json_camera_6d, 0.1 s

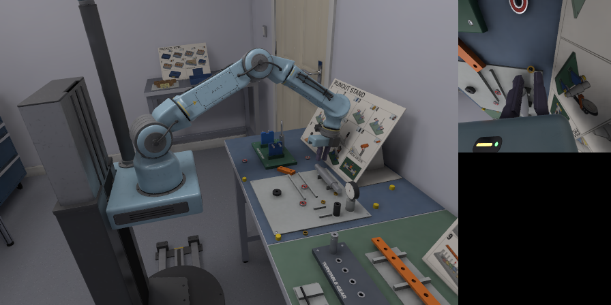R 357 17 1133, -11 91 40, 92 -6 39, 18. Base. Camera 611, -8 -88 -46
{"arm": {"position": [0.357, 0.017, 1.133], "rotation": [-0.380, -0.412, 0.828, 0.918, -0.059, 0.392], "gripper": 0.018}, "base": [0.000, 0.000, 0.000]}

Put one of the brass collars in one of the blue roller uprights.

{"arm": {"position": [0.356, 0.020, 1.133], "rotation": [-0.388, -0.410, 0.826, 0.915, -0.062, 0.399], "gripper": 0.018}, "base": [0.000, 0.000, 0.000]}
